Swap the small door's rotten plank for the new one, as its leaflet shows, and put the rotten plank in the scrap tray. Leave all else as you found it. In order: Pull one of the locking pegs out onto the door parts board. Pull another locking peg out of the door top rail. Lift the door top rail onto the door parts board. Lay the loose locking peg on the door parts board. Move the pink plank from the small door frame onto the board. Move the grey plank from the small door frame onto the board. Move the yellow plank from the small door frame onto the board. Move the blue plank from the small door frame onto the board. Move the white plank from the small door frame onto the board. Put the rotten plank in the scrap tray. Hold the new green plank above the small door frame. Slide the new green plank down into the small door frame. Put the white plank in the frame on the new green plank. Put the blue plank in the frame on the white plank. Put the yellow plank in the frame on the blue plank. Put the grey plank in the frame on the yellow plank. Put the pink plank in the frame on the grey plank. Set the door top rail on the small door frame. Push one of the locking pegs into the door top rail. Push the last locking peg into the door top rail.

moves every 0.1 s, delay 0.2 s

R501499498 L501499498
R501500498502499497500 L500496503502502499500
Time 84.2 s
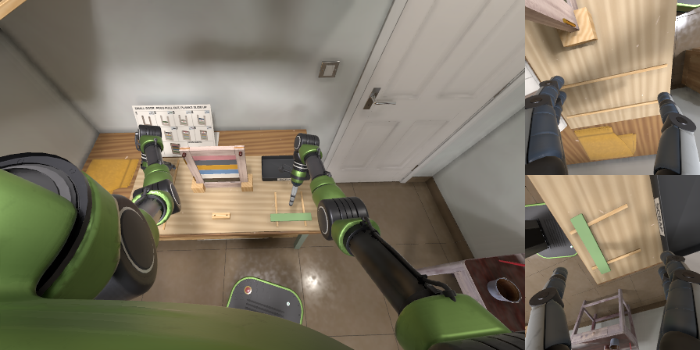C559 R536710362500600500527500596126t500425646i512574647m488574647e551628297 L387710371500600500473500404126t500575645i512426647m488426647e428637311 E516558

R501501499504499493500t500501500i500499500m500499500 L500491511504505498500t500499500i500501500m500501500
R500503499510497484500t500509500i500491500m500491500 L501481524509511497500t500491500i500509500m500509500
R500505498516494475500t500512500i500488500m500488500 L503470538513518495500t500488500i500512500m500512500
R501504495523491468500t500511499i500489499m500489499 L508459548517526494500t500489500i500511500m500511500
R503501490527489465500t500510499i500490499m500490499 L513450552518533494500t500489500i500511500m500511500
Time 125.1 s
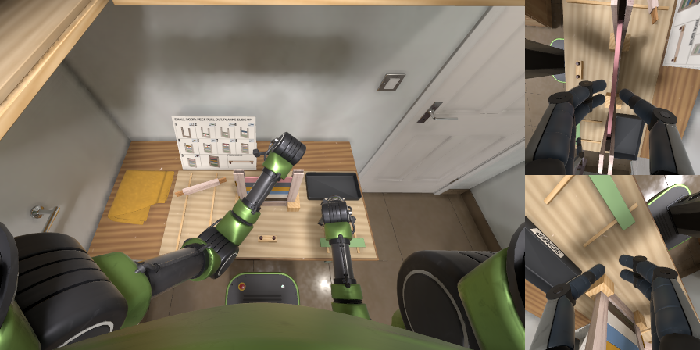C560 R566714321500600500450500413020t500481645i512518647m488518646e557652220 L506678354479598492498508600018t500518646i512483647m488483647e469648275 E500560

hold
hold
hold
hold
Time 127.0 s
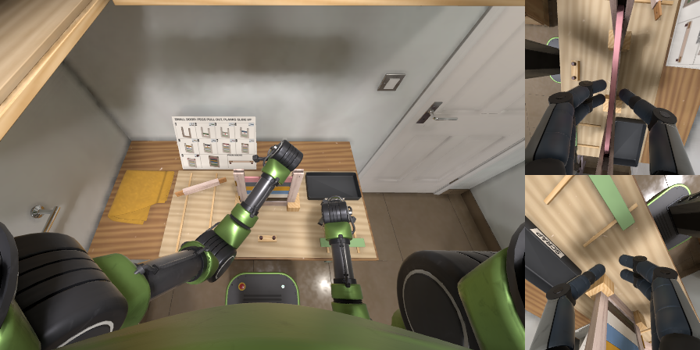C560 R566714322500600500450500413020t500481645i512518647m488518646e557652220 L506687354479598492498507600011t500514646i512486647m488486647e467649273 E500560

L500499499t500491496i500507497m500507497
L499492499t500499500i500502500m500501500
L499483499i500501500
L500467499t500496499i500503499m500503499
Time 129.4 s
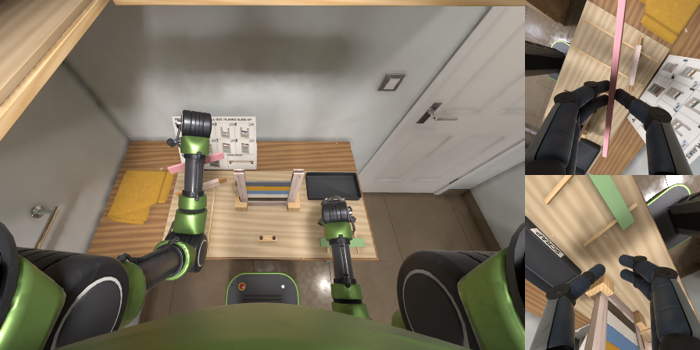C560 R566714322500600500450500413020t500481645i512518647m488518646e557652220 L435671359484597484459508591003t500510644i512490646m488490646e448652272 E500560

L483589502
L484591501501503500500
L484592501501503500500
L486594501501503500500
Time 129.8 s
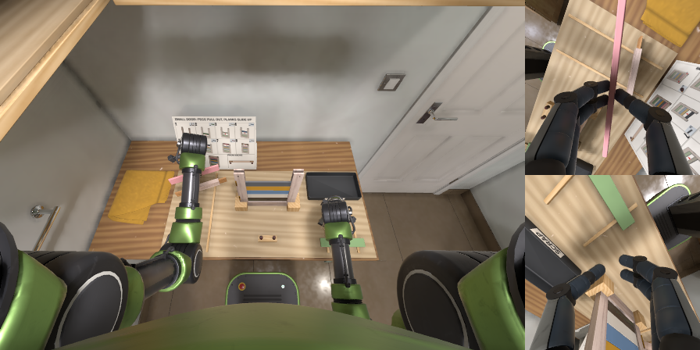C560 R566714322500600500450500413020t500481645i512518647m488518646e557652220 L428697360484597484460508591003t500510644i512490646m488490646e446653267 E500560

L487592501501503500500
L490584501501503500500
L492573501502503500500
L494557500t500492496m500507497
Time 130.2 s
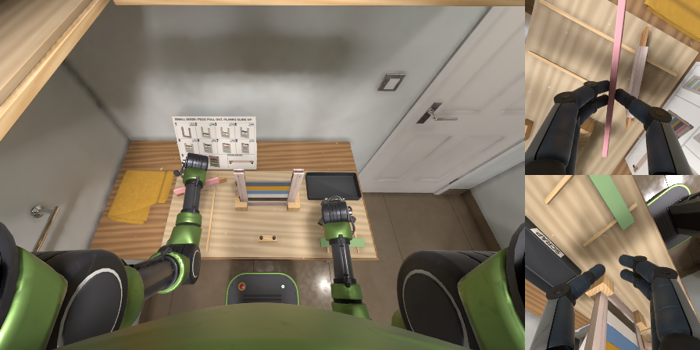C560 R566714322500600500450500413020t500481645i512518647m488518646e557652220 L423725361483597484462508592003t500510644i512490646m488490646e445653270 E500560

L497542500
L499530499501501500500
L500521499t500490496
L501514499t500489496i500509497m500508497
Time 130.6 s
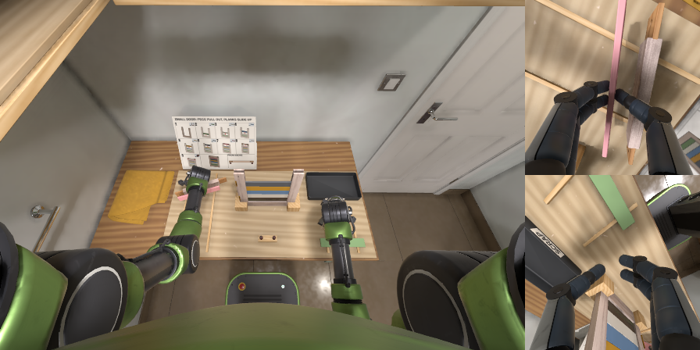C560 R566714322500600500450500413020t500481645i512518647m488518646e557652220 L421743361483598486464507593003t500510644i512490646m488490646e444651275 E500560

Lt500489495i500510496m500509497
hold
Lt500490496i500509496m500508497
hold
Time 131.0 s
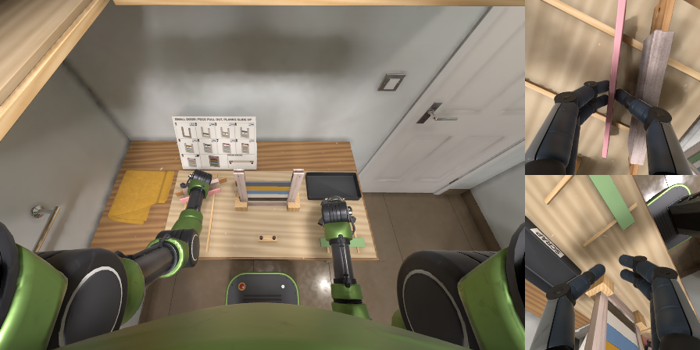C560 R566714322500600500450500413020t500481645i512518647m488518646e557652220 L421747362483598486464507593003t500510644i512490646m488490646e444650277 E500560

Lt500491496m500507497
Lt500492497i500508497
Lm500506498
Li500507497
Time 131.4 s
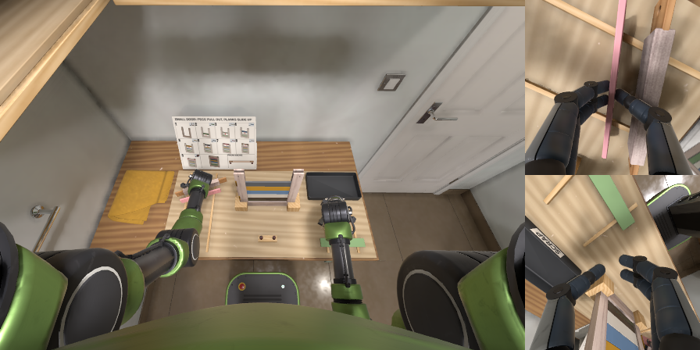C560 R566714322500600500450500413020t500481645i512518647m488518646e557652220 L421748362483598486465507593003t500510644i512490646m488490646e444650277 E500560

Lt500492497
hold
Lt500493497m500505498
Li500506497
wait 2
Lt500497499i500503499m500503499
Lt500501500i500501500m500501500
Lt500502500i500499500m500499500
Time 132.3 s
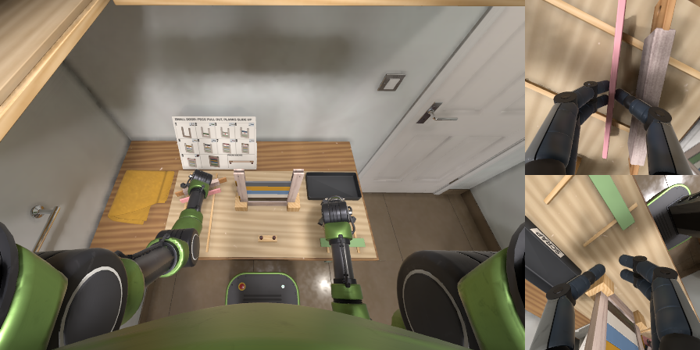C560 R566714322500600500450500413020t500481645i512518647m488518646e557652220 L421748362483598486465507593004t500510645i512490646m488490646e444650277 E500560

Lt500502500i500497500m500497500
Lt500503500i500496500m500496500
L499498499t500503500i500496500m500496500
Lt500503500i500497500m500496500
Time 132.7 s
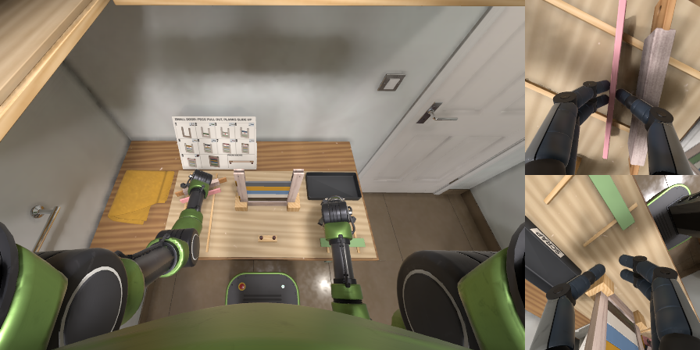C560 R566714322500600500450500413020t500481645i512518647m488518646e557652220 L421748361483598486465507593009t500513645i512487646m488487646e444650277 E500560

Lt500503500i500498500
L500499499
Li500499500
hold
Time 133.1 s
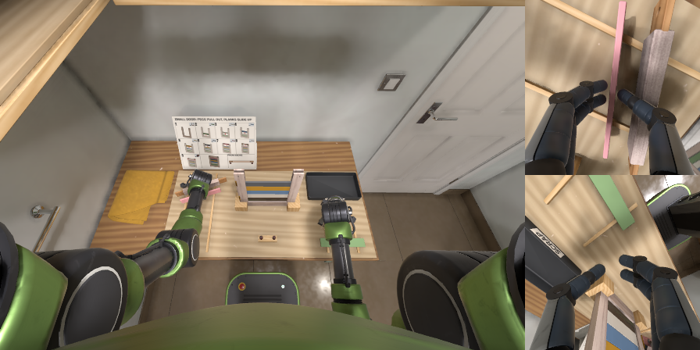C560 R566714322500600500450500413020t500481645i512518647m488518646e557652220 L421747362483598486465507593015t500516645i512484646m488484646e444650277 E500560

Lt500501501
L500496499
L500490499
L501476498t500501500
L502459497
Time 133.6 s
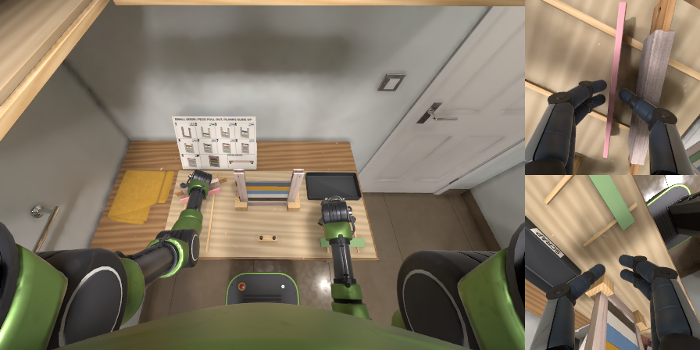C560 R566714322500600500450500413020t500481645i512518647m488518646e557652220 L421747361483598486465507593017t500518646i512483646m488483647e444650276 E500560

L506447492
L512443484
L523446471
L536453457
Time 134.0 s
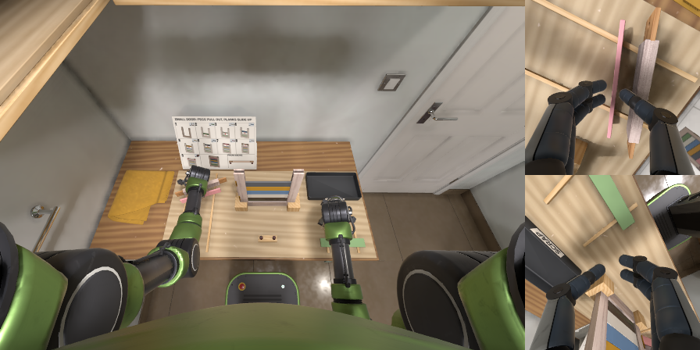C560 R566714321500600500450500413020t500481645i512518647m488518646e557652220 L422733360483598487465507593018t500518646i512483646m488483647e445653268 E500560

L546459447
L553462443
L556462442
L558462442
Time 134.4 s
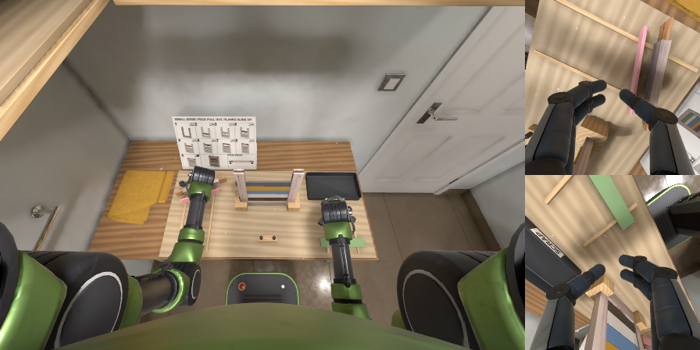C560 R566714322500600500450500413020t500481645i512518647m488518646e557652220 L435720347483598487465506593018t500518646i512483646m488483647e447656252 E500560

L560462445499502499500
L562462452499504499500
L566462464499507499500
L571462477499510500500
